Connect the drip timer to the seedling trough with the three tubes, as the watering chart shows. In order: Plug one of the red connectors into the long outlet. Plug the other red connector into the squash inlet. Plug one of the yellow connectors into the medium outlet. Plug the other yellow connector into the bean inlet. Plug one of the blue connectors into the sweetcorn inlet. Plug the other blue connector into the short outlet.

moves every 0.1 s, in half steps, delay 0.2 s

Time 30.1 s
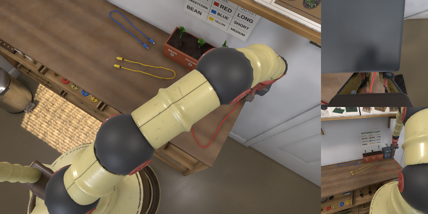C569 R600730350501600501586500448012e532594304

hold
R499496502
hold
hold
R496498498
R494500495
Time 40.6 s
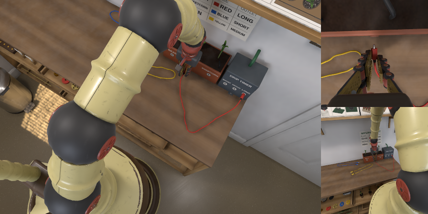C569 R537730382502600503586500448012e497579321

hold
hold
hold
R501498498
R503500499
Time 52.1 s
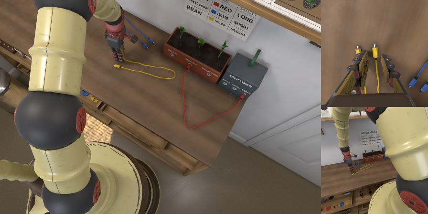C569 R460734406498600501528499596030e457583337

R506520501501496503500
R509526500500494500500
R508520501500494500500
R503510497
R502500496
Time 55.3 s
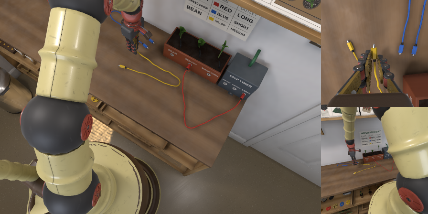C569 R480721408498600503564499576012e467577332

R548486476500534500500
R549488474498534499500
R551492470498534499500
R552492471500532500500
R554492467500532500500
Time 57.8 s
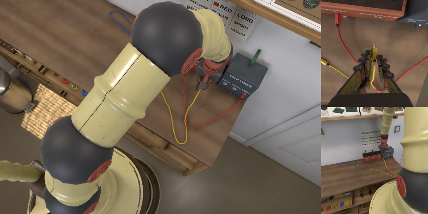C569 R555719358501600502591500459012e503571306

R566512466499512497500
R566514466498510499500
R562516469500508500500
R563518478501506498500
R561518490
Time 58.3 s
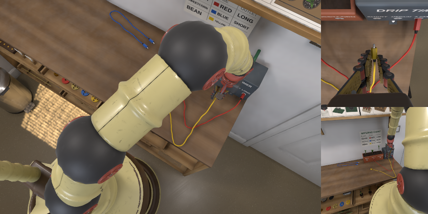C569 R574724348501600502586500450012e516578302

R553516513499502497500
R543512532
R527508532
R513504519
R506498507
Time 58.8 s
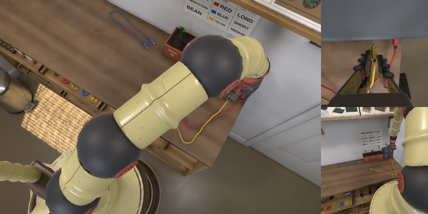C569 R587729351502600502585499448012e523586304

hold
hold
hold
hold
hold
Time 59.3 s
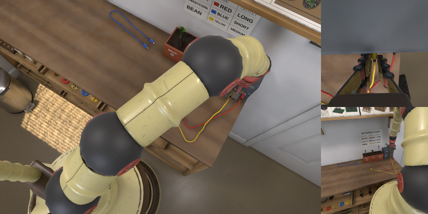C569 R588730352502600502585499448012e524588305

R495496502
hold
hold
hold
hold
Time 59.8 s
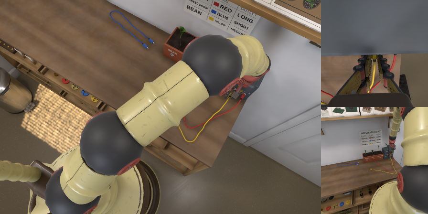C569 R588730353502600502585499448012e524588305

R499496502
R503496503
R504496506
R504496506
R501496507
R499496506
R496496498
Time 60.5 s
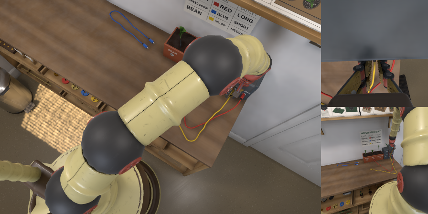C569 R589730354502600502585499448012e525589306

hold
hold
hold
hold
hold
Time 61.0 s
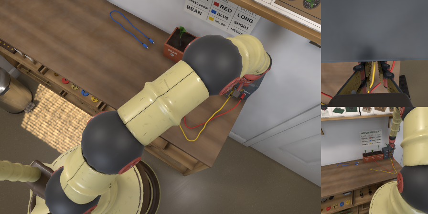C569 R589730354502600502586499448012e525589306

R498494504
R502492505
R502492505
hold
R501492503503500499500
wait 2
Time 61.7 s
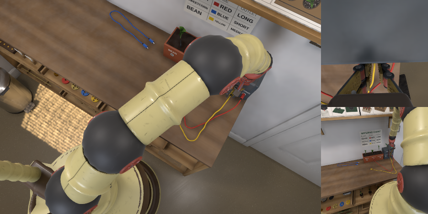C569 R589730355502600501586499448012e525589306

R502490505
R503490508
R505490509
R503490508
hold
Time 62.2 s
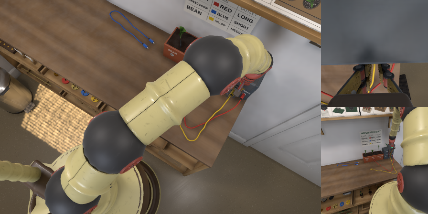C569 R589729355501600502585500448012e525590306

hold
R505488509
R507488510
hold
hold
R509488510
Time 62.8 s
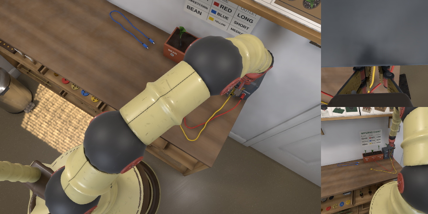C569 R590729355501600501586500448012e525590307

R510486513
R510486513
hold
hold
hold
R507486510
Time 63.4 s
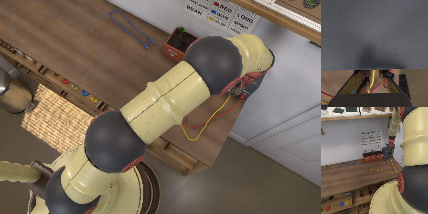C569 R590729356501600501586500448012e526591307

R510486513
hold
hold
R502492505
R496498498
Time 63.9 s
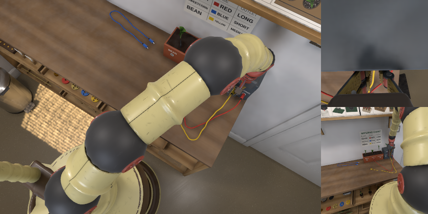C569 R590729356500600501586500448012e526591308

R495498498
hold
hold
R495498498
R494498495
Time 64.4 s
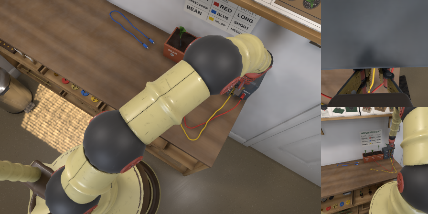C569 R590729356502600502585499448012e525590307

hold
hold
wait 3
R496496498500500500500
hold
hold
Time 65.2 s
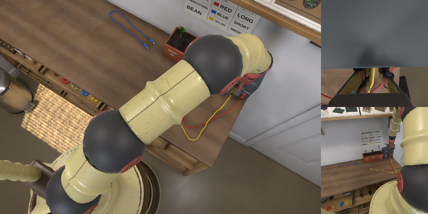C569 R590729356503600503586499448012e525589306

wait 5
R498496499500500500515
R498496499500500500511
hold
hold
hold
hold
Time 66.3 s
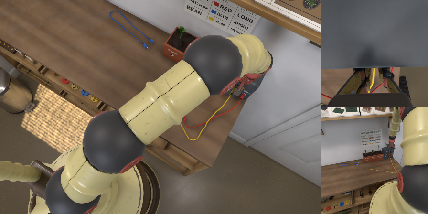C569 R590729356502600503586499448013e525590306

hold
hold
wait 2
R493480492497500501500
R487462485
R469452482500496500500
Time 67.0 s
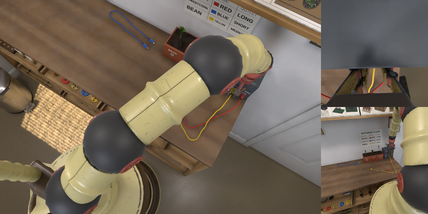C569 R590729356502600502586499448024e525589306

R446456478500490500500
R430468486499482502500
R421482495499476502506
R416492502499474502500
R415496504500472500500
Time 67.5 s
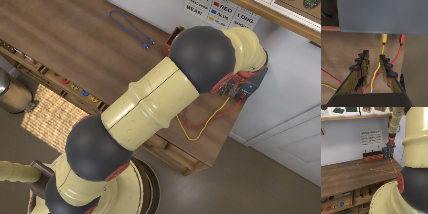C569 R576720352502600502591500459024e516577303

R417496505500470500500
R416500506499468502500
R416500511499468502500
R417502515499468502500
R416504517500468500500
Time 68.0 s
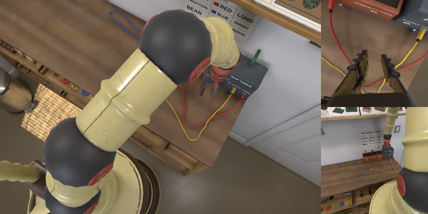C569 R557720354501600502598499482030e507572303

R415504519500468500500
R416506517501468503500
R420506517501468503500
R420508517501470503500
R420508521502470501500
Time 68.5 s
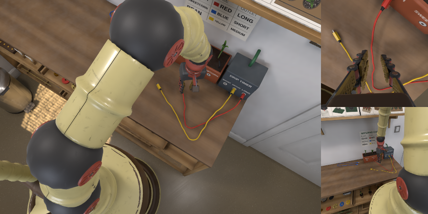C569 R535722359500600502599499512030e496569307

R422516518499472502500
R425526515499476502500
R436536511501480503500
R449538506502484501500
R466530502502490501500
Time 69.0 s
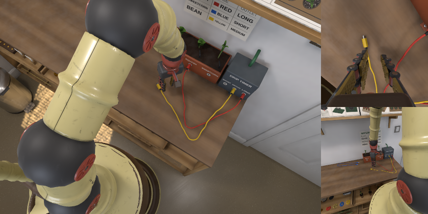C569 R514727364500600502593500536030e487569312

R478520501502494501500
R489508500
hold
hold
hold
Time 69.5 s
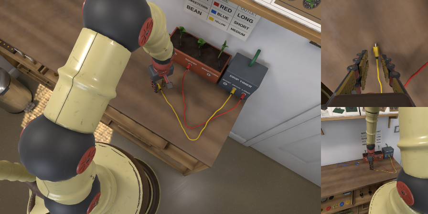C569 R507734366499600502590500543030e484573317

hold
hold
R502498496
R504498495
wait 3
R502508496500496500500
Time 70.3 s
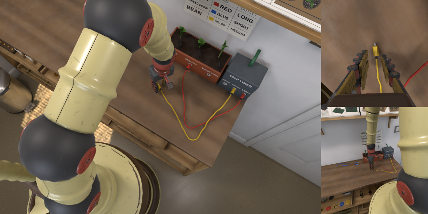C569 R508734366499600503590500543030e485573317

R503518497500494500500
R505524498500494500500
R506518501502494501500
R503510497
hold
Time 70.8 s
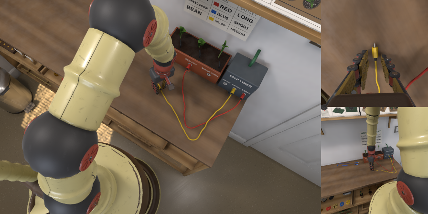C569 R508738366499600502589500546030e486576319

R501496498
R501496498501500498470
hold
hold
hold
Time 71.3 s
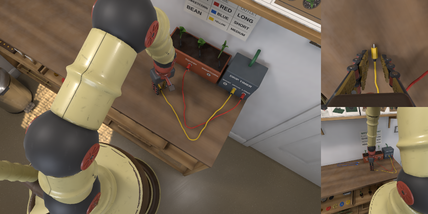C569 R509739366499600503588499547030e487577319

hold
hold
hold
hold
hold
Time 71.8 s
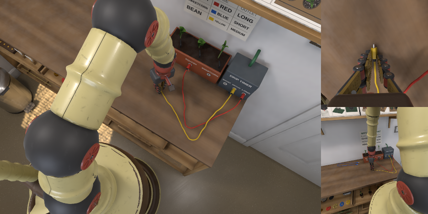C569 R509739366499600503588499547013e487577319

hold
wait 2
R501484503499504502500
R501472507499510502500
R503464512500518500500
R503468517500528500500
